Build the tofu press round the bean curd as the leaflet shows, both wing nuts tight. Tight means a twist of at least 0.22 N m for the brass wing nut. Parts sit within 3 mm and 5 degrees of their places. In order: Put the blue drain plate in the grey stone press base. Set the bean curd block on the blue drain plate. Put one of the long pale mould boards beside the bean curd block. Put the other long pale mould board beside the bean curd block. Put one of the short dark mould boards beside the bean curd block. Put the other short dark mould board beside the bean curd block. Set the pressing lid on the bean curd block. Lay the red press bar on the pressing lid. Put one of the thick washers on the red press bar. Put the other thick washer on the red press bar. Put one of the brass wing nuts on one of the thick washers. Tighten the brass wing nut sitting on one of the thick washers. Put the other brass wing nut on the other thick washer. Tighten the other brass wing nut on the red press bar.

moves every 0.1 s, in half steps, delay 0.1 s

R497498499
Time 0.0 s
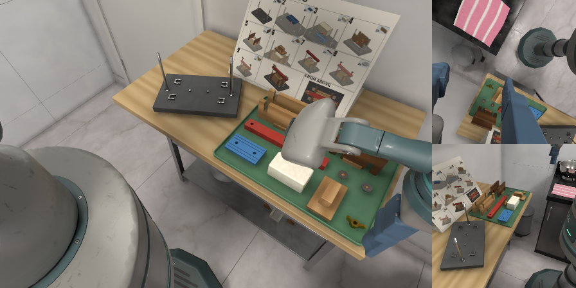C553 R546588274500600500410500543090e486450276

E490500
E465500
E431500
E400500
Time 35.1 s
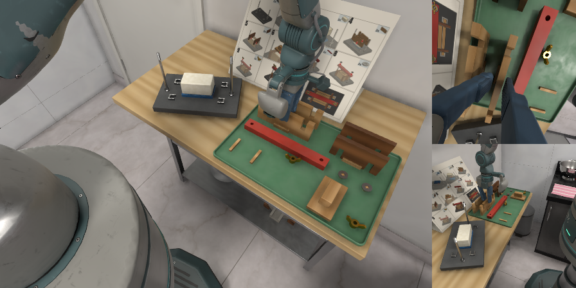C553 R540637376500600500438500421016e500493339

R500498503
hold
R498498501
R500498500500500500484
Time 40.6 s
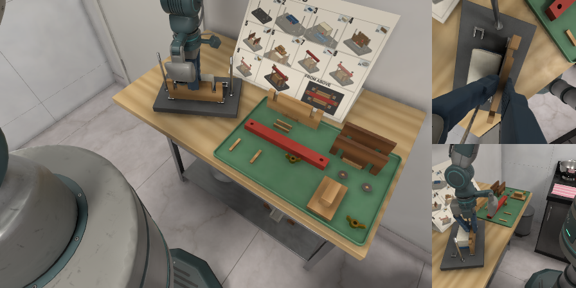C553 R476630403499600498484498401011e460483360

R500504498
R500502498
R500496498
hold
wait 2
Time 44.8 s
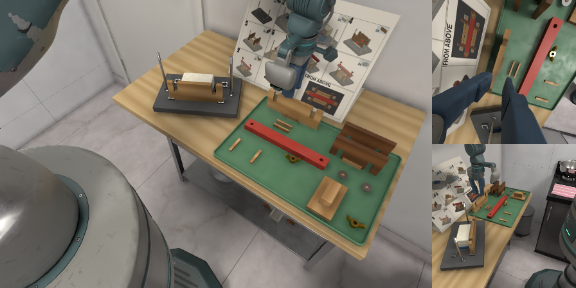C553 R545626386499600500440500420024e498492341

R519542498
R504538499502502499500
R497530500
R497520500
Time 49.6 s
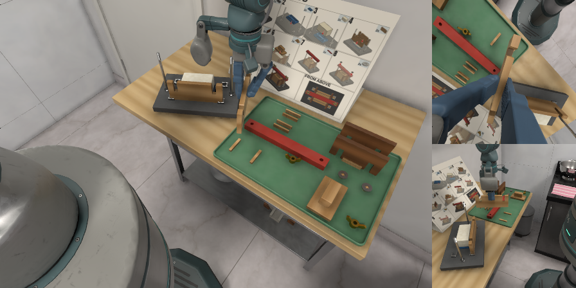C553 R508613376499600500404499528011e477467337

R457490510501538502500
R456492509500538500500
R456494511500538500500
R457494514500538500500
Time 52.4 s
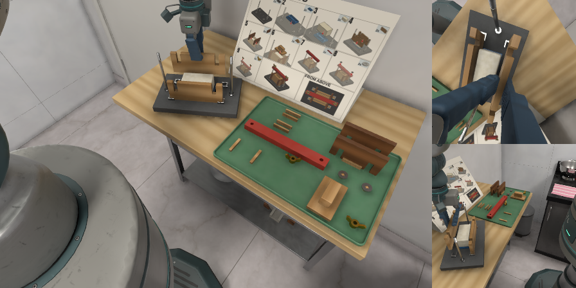C553 R480622426500600502515498599011e459488363

R499524496
R499518496
R499508496
hold
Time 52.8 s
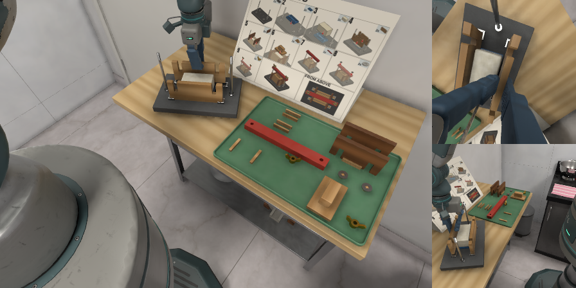C553 R480628425500600502516498599011e460491364

hold
hold
R500496498
hold
hold
R502496498
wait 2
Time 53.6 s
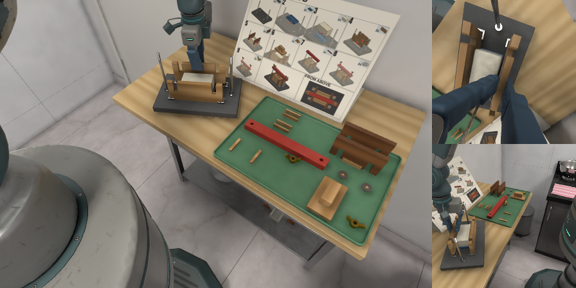C553 R480628425500600502516498599011e460491364

hold
R499498496500502500500
R501500494
R501504494
R501506496
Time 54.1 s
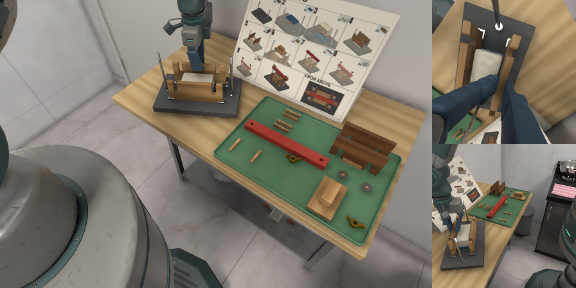C553 R480628425500600502516498599011e460491364

R500506498
R500506498
R500496498
hold
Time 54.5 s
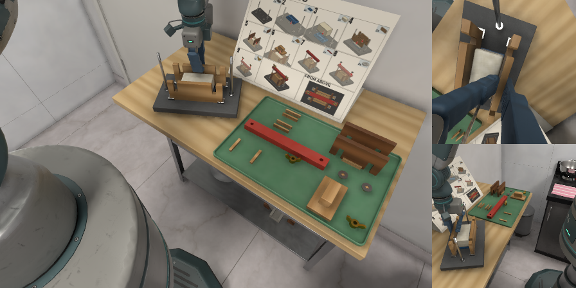C553 R480629425500600502516498599011e460492365

hold
hold
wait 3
R500496500
hold
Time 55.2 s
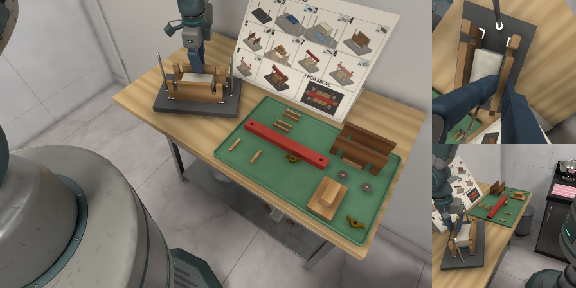C553 R480629425500600502516498599011e460491365

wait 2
R499498496
R497500496
R498502498
R500502498
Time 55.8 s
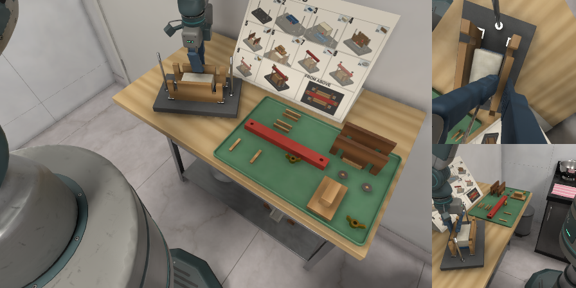C553 R480629425500600502516498599011e460492365

R500502498
R500502498
R500502498
R499502496
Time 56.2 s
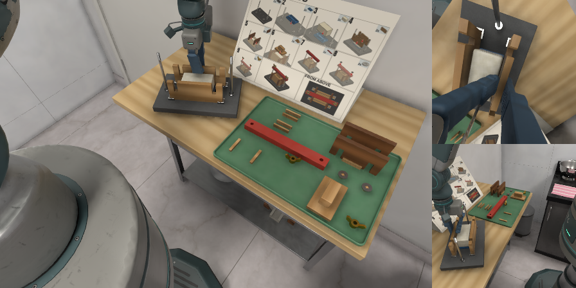C553 R480631425500600502516498599011e460493365

hold
R500496498
hold
hold
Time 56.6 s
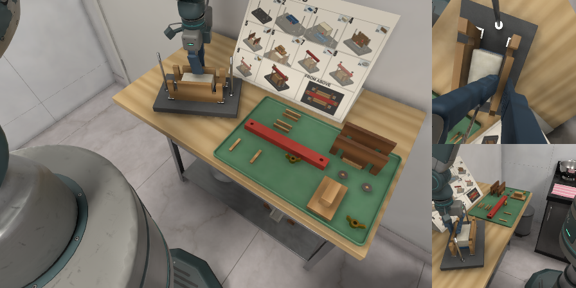C553 R480631425500600502516498599011e460493365

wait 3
R500498498500500500514
R499498496500498500507
hold
R500496498500500500500
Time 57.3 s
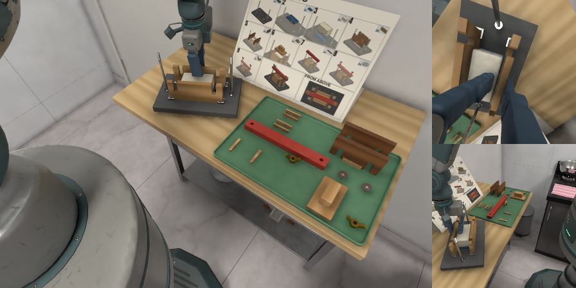C553 R480631425500600502516498599023e460493365

hold
hold
hold
R500490500
R500482502500500500503
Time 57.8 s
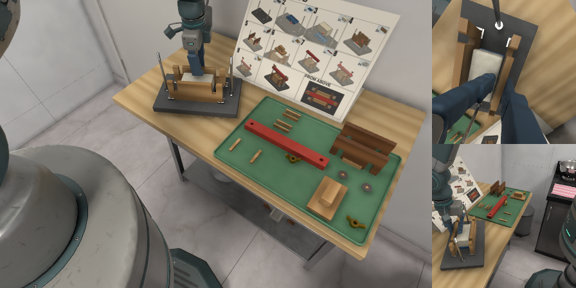C553 R480631425500600502516498599018e460493365

R500470502
R500462500500500500504
R500454490500502500500
R498452476
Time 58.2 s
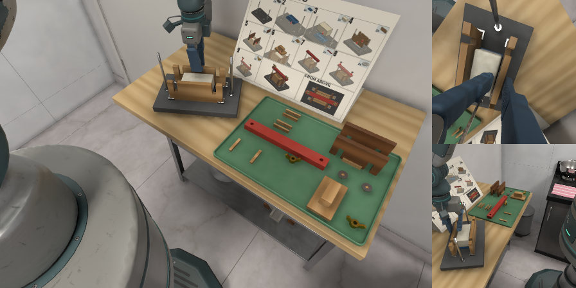C553 R480625425500600502516498599022e459488363

R498462454500504500500
R496478432498506500500
R497486417498508500500
R499490413498510500505
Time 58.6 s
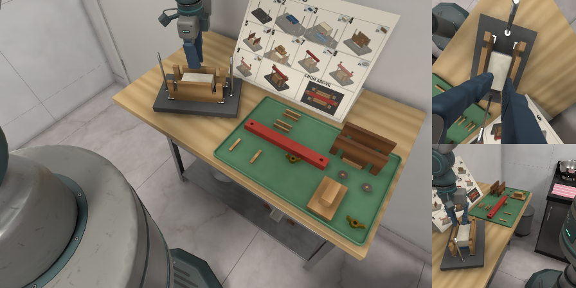C553 R479618414500600501519499598022e459477356

R508490412498512500500
R521492415498512500500
R540494424498510500500
R556496432498512501497
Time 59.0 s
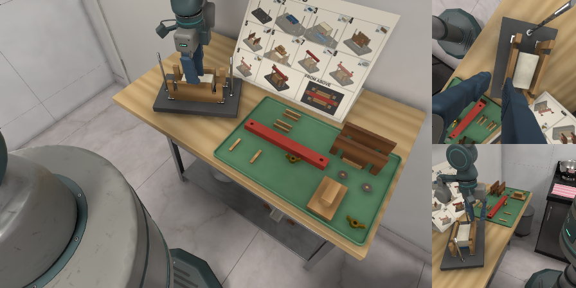C553 R482617396500600501528499596027e463470349

R567496445498512501500
R573496453498512501500
R575498455498512501500
R576498457499512498500
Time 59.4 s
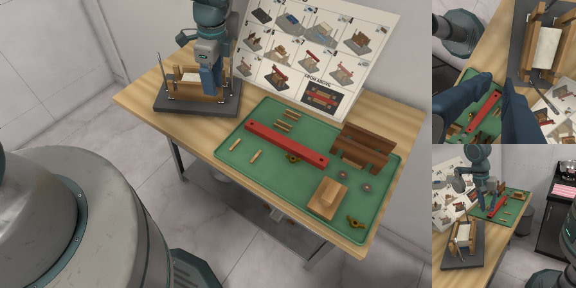C553 R497616385499600500536500593024e473470343

R575498457499512498500
R575498457499512498500
R575500457499510498500
R577500458499510498500
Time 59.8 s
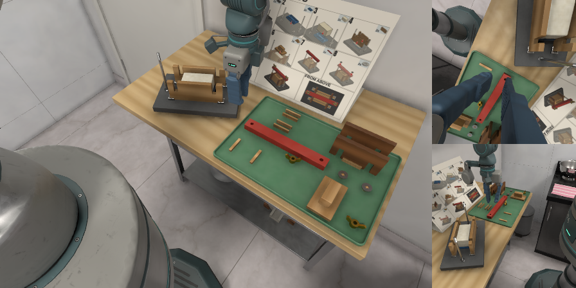C553 R514616376499600500544500590024e483471337

R579502460499510498500
R579502460499508498500
R578504464500508500500
R578504467500508500500
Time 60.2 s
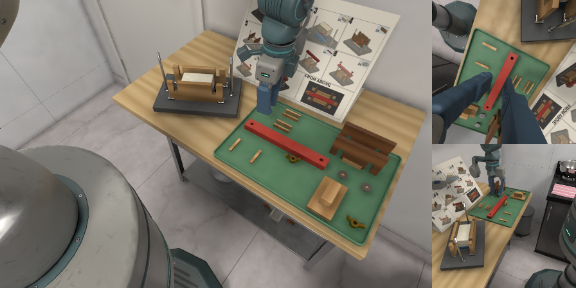C553 R531617367499600500550500587024e493475331

R578506467499506498500
R579506468499506498500
R579506467499506498500
R579506468501506497500
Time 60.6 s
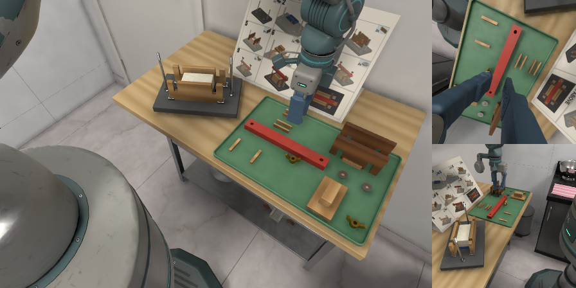C553 R549619360499600500555501584024e502481326

R580504469501506497500
R578504469501506497500
R579506470499506498500
R577508470499506498500
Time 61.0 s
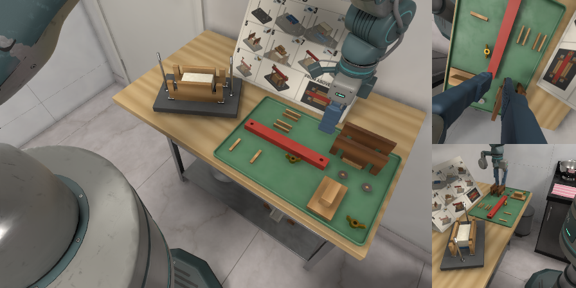C553 R566621354499600500558500581024e510489321

R573512472502506499500
R564520472502504499500
R545534480
R524544489499502498500
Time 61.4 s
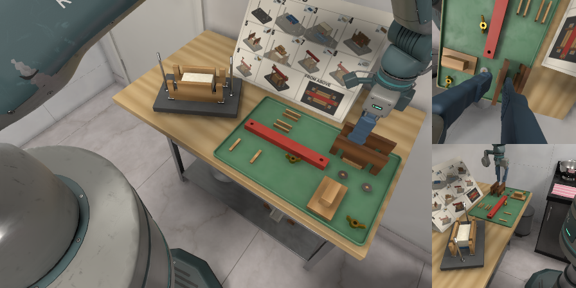C553 R582625348499600500561500579024e517499317

R508544497
R500538497
R498528497
R497518500
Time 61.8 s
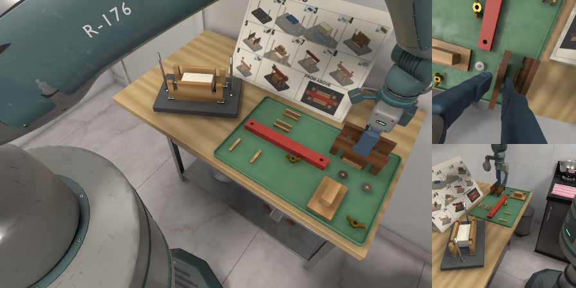C553 R584635347499600500562501579024e520507318

R497508500
hold
hold
hold
